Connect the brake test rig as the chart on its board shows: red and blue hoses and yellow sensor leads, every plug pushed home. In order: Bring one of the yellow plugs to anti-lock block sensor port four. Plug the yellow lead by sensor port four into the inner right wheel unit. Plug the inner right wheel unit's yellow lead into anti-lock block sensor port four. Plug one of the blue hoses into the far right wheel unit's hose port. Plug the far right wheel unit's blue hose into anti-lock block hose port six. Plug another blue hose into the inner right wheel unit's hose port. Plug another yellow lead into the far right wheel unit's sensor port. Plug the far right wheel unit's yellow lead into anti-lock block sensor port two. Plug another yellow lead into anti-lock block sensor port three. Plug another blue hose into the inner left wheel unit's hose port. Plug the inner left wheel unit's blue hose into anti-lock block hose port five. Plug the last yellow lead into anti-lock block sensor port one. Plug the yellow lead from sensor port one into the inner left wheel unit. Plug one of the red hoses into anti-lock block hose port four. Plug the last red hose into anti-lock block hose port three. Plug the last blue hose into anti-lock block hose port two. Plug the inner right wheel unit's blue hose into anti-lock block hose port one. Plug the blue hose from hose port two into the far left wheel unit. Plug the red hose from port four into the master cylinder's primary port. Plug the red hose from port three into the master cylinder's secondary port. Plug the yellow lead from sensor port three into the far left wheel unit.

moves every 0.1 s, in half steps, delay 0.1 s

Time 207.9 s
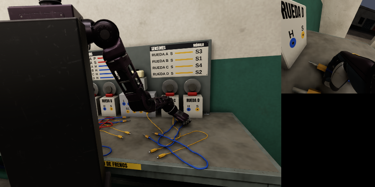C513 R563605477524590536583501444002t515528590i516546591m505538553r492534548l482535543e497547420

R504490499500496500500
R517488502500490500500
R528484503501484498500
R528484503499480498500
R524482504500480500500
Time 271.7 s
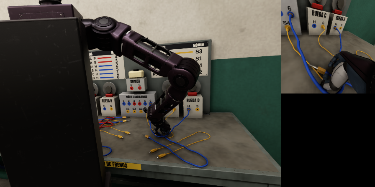C513 R521602447471589534585509552014t514521591i514558591m506536562r492534556l482533550e536515379

R496508501
R498508501
R500508500
R498506501
R498506501
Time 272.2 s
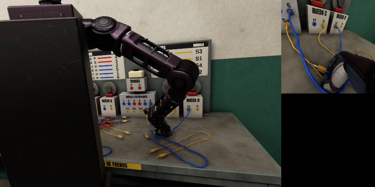C513 R521604447471590533585509552014t514521591i514558591m506536562r492534556l482533550e535517379

R498506499
R498498501t499499499
R498498501l500500501
hold
hold
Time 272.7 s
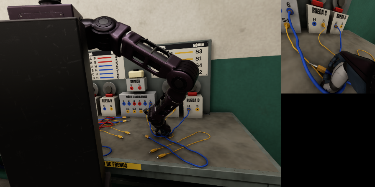C513 R521604447471590533585509552014t514521590i514558591m506536562r492534556l482533550e535517379

hold
Rt499499501
hold
R496502501495498497500
R496504501490498494500
R498502501
hold
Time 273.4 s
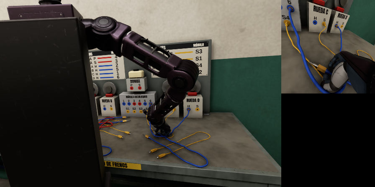C513 R521605447473592529585509552014t514520591i514558591m506536562r492534556l482533550e536517381

hold
R498502501500500500500t499500500i500499500
Rt500504500i500495500
R498500501
Rt500504500i500495500
Rt500503500i500495500
Ri501495500
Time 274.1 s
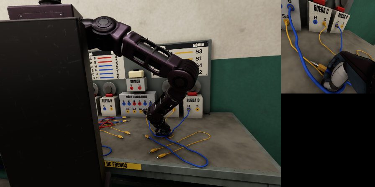C513 R521605447473592529585509552008t515524591i515553591m506536562r492534556l482533551e536516381

Rt500497500i501495500
Ri501495500
Ri500495500
Ri500495500
Ri500495499
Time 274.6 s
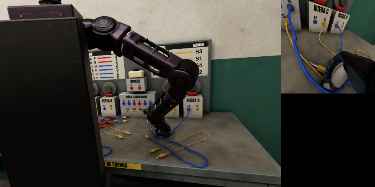C513 R521605447473592529585509552006t515523590i516545592m506536562r492534556l482533551e536516381

Ri500498499
Rt500505499i501497498m500500499r500500499l500500499
R498502501t500508498i501495497m500500497r500500497l500500498
Rl501500498
Rt500507497i501493496m500500497l501500498
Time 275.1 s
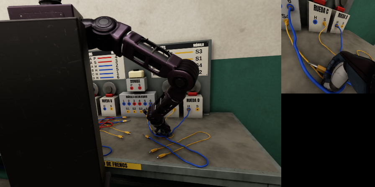C513 R521605447473592529585509552003t515524591i516544592m506536560r492534554l482533549e536516381

Rt501509496i502491495m500500497r500500498l501500498
Rt501510495i502490494r500500498
Rt501512494i502488492m500500497r500500498l500500498
Rt501513493i503487491r500500498l500500498
R496502501t501514493i503486490m500500497r500500498
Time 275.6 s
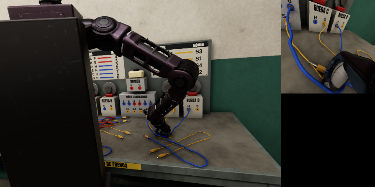C513 R521605447473592529585509552002t515525591i516544592m506536556r492534551l483533547e536516381

Rt501515492i503485489r500500498l500500498
Rr500500498
Rt502515492m500501499l500500498
hold
hold
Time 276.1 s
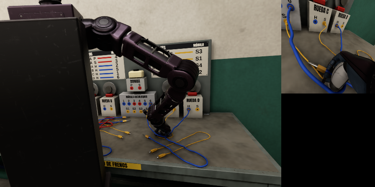C513 R521605447473592529585509552002t514526591i516543592m506537554r492534549l482533545e536517381

hold
Rm500501499r500501499l500501499
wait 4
R498498501
hold
R496498501
R496498501
hold
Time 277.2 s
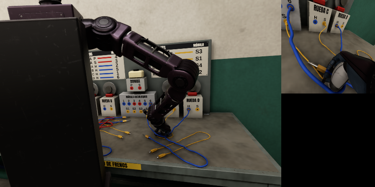C513 R521605447473592529585509552003t514526591i516543592m506538552r492534548l482534544e536516381

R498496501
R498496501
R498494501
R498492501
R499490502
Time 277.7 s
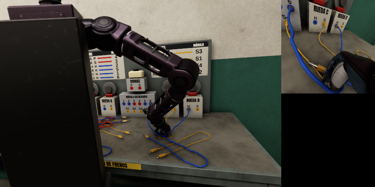C513 R521604447473592529585509552003t514526591i516543592m506538552r492534548l482534544e536516381

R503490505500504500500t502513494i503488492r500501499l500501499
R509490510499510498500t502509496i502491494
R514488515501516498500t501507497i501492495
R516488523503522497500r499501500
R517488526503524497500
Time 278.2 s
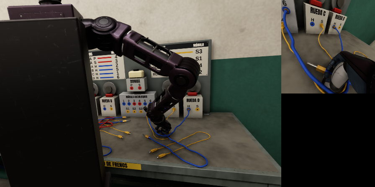C513 R523602449475592531588508547002t514526591i516543592m506538552r492535547l482535543e537515382

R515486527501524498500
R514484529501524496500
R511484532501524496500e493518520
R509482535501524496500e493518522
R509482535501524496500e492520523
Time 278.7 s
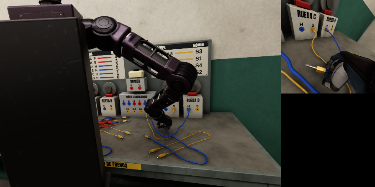C513 R527598456485592537596505527002t513526591i518542592m506538552r491536547l482535543e535519384

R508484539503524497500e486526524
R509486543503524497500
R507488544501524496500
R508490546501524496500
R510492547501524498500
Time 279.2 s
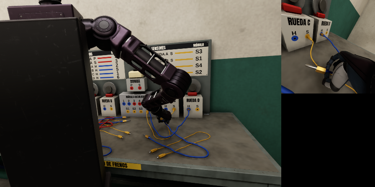C513 R530594466496591540600502507002t513526591i518542592m506538552r491536547l482535543e531526391

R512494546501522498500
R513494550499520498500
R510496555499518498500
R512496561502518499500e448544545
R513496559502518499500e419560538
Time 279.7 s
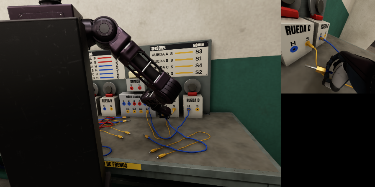C513 R534593478505591541599500488002t513526591i518542592m506538552r491536547l482535543e524533402

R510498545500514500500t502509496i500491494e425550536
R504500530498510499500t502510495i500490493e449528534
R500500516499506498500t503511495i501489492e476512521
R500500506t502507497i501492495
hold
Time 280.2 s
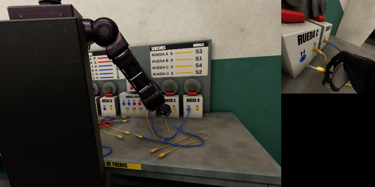C513 R536593488509591539597501477001t513526591i516542592m506538552r491536547l482535543e510543410

hold
hold
R498498501501502502500
R498498501501504504500
R499500502503504505500
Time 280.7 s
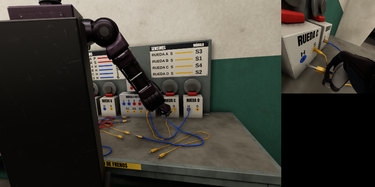C513 R536593489509591540597501476002t513526591i516543592m506538552r491536547l482535543e510543411

R499500502504506507500
R501500502502506508500
R501498502502508508500
R499498502502508508500
R499500502504506509500e491504504
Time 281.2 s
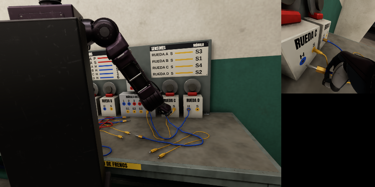C513 R536593489505591542595508471002t513526591i516543592m506538552r491536547l482535543e510543412

R499500502504506509500e488506503
R499498502504506507500e488506503
R499498502502508508500e491504506
R499500502502508508500e491504506
R499500502502506508500e489504507
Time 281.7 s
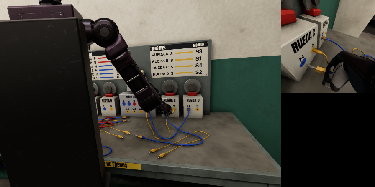C513 R536593490501590544592516466002t513526591i516543592m506538552r491536547l482535543e507544413

R499500502504506507500e487504505
R499498502504506507500e487504505
Re491504504
R498498501501502502500
hold
